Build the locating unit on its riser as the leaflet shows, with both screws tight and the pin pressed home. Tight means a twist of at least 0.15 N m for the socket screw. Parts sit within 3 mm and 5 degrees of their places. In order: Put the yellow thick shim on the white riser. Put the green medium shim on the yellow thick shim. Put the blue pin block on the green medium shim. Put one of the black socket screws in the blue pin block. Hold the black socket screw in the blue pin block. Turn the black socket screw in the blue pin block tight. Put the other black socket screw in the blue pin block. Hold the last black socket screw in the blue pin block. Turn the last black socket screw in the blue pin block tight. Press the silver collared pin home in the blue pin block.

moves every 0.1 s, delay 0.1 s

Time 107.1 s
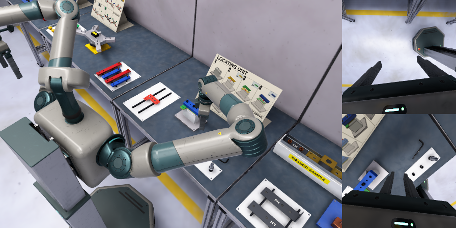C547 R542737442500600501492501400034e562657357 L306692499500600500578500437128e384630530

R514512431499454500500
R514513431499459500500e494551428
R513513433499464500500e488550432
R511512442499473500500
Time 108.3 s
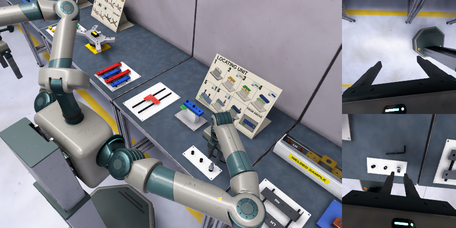C547 R551745404500600500563500422034e557683320 L307691499500600500578500437128e384630529

R498526502
R498529502
R498528501
R498525499
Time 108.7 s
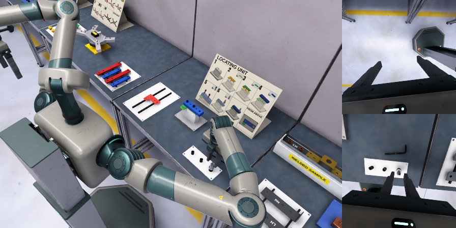C547 R550754405500600500563500422034e558685321 L307691499500600500578500437128e384630529

R498519499
R499514499
R500508500
R500503500
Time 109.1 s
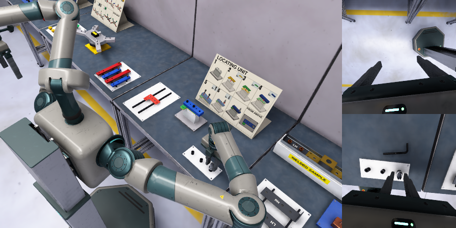C547 R550760405500600500563500422034e558687321 L307691499500600500578500437128e384630529

hold
hold
R499499499500500500466
hold
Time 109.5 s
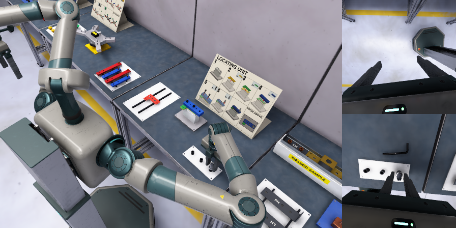C547 R550761405500600500563500422029e558687321 L307691499500600500578500437128e384630529

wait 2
R499499500
R500493499
R500486499
R500476499
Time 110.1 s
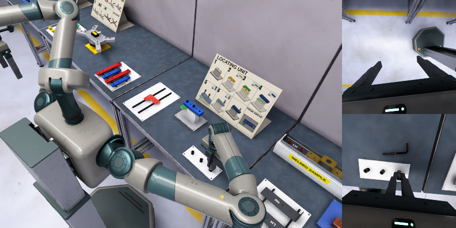C547 R550760405500600500563500422015e558686321 L307691499500600500578500437128e384630529

R499473498
R499478498
hold
hold
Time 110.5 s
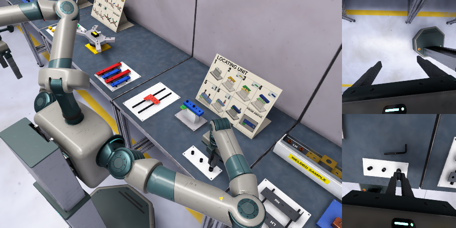C547 R551752405500600500563500422015e557685320 L306691499500600500578500437128e384630529

hold
hold
R496493515
R494487532
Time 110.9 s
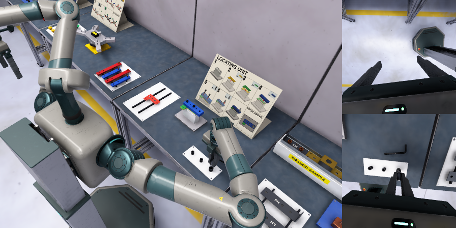C547 R551752405500600500563500422015e558685321 L307691499500600500578500437128e384630529

R492479551
R491476561
R490473567
R489472568
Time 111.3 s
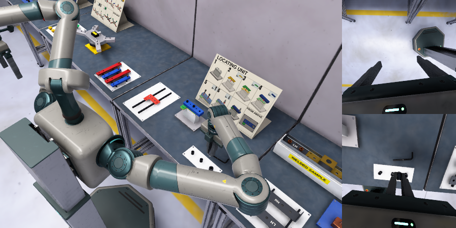C547 R549746422500600499563499422015e564672342 L307692499499600500578500437128e384630529

R489471568
R489472567
R489474566e497472567
R490475566e493474566
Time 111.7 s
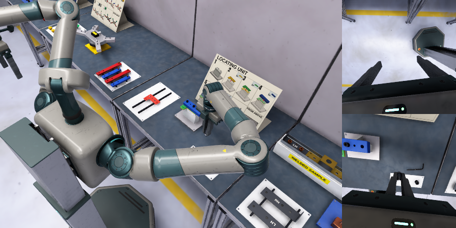C547 R545736445500600499563499422015e564662366 L307692499500600500578500437128e384630529

R490480566e491479565
R490486563501500500500e489486563
R491496554
R494503542
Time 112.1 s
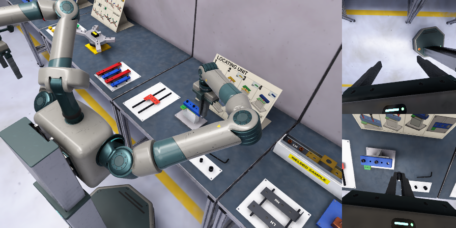C547 R541730468500600499563500422015e561655388 L306692499500600500578500437128e384630529

R497505525
R499503511
hold
hold
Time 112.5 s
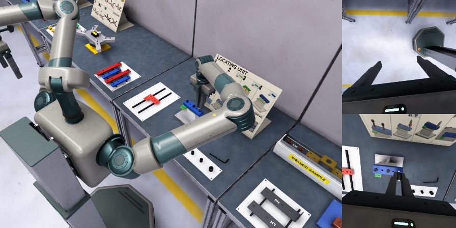C547 R540732477500600500563500422015e560656394 L306692499500600500578500437128e384630529

hold
hold
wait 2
R501499498
hold
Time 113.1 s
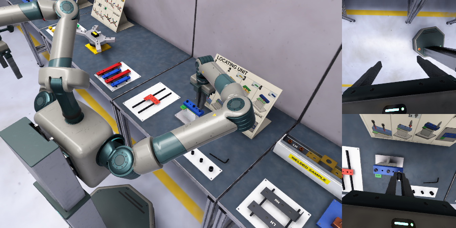C547 R540732477500600500563500422015e560656394 L306692499500600500578500437128e384630529

hold
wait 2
R499500500
R499501500
R499503500
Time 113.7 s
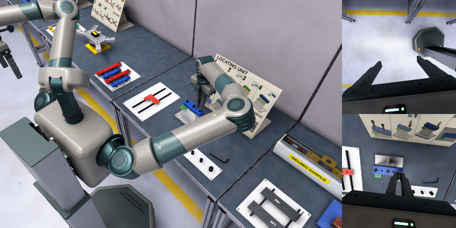C547 R541732477500600500563500422015e560656394 L306692499500600500578500437128e384630529

R499505500
R499507499
R499508499
R499506499
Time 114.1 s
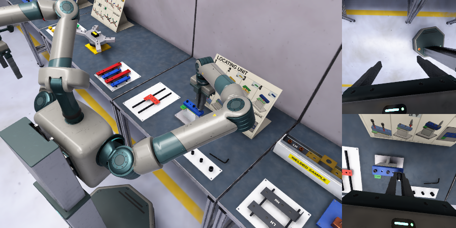C547 R540734477500600500563500422015e560657394 L306692499500600500578500437128e384630529

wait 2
R499501499
hold
R499502499
R500504499
R500508499
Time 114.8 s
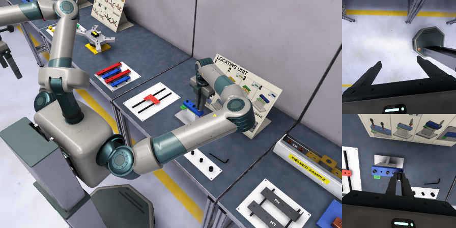C547 R541735477500600500563500422015e560658395 L306692499500600500578500437128e384630529

R500513499
R500515499
R500517499
R500517499
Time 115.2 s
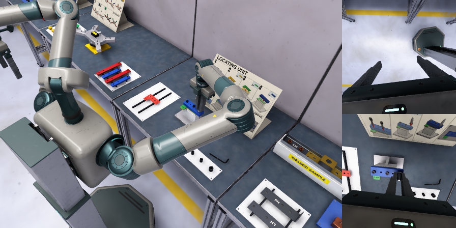C547 R541738477500600500563500422015e561659395 L306692499500600500578500437128e384630529

R500515499
hold
hold
R500505499
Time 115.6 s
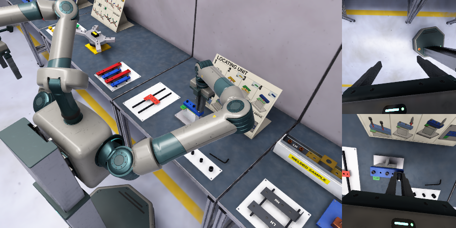C547 R541738477500600500563500422015e561659395 L306692499500600500578500437128e385630530

R500497499
R500495499
hold
hold
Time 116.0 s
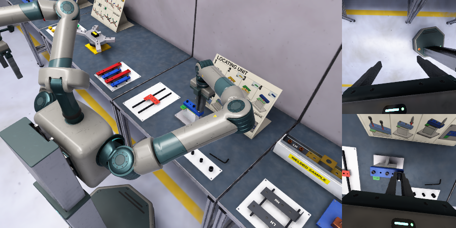C547 R541738477499600499563500422015e561659395 L307692499500600499578500437128e384630529

hold
hold
R500495499501500500519
hold
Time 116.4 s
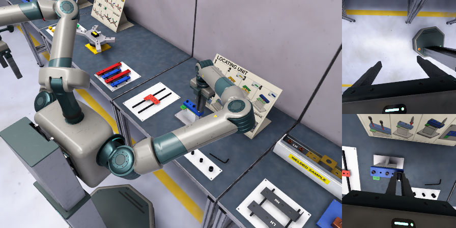C547 R541737477500600500563500422026e561659395 L306691499500600500578500437128e384630529

hold
hold
R500498499
R500486499
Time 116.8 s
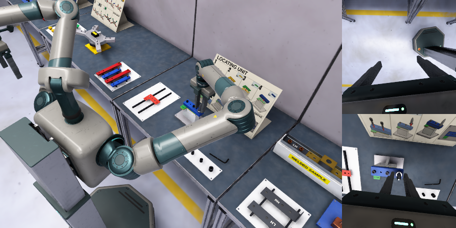C547 R541736477500600500563501422034e561659394 L306692499500600500578500437128e384630529

R499471498e494485499
R499457492
R499450482
R502453467
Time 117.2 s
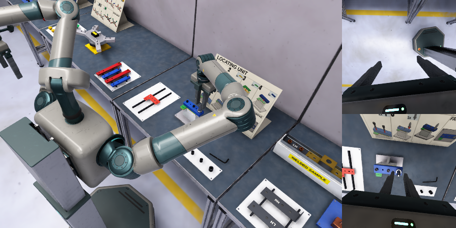C547 R541724475500600501563501422034e559653391 L306692499500600500578500437128e384630529

R504462454
R506477447
R506489448
R506501456499500500500
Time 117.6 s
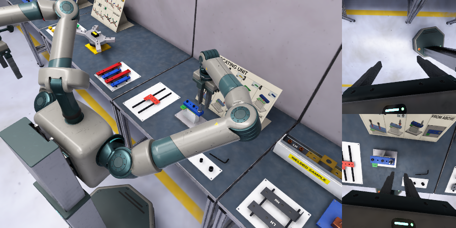C547 R542714459500600501563501422034e560651375 L306692499500600500578500437128e384630529

R504507465e504507470
R502508479
hold
hold
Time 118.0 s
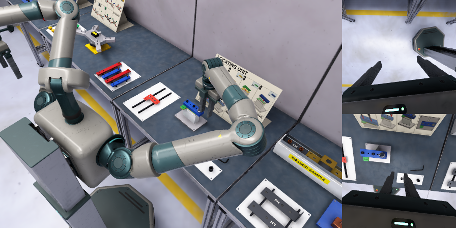C547 R544717450500600501563501422034e561653367 L307691499500600500578500437128e384630529

hold
hold
hold
hold
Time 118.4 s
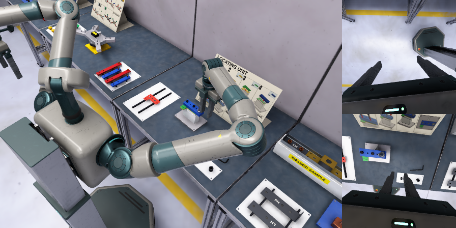C547 R544717450500600500563500422034e561653367 L306692499500600500578500437128e384630529

hold
hold
hold
hold
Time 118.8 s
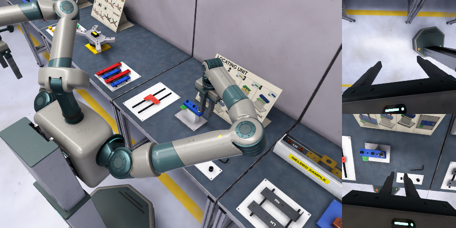C547 R544717450500600500563500422034e561653367 L306692499500600500578500437128e384630529

hold
hold
hold
hold
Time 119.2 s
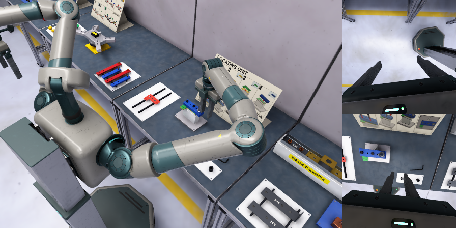C547 R544717450500600500563500422034e561653367 L306692499500600500578500437128e384630529

done
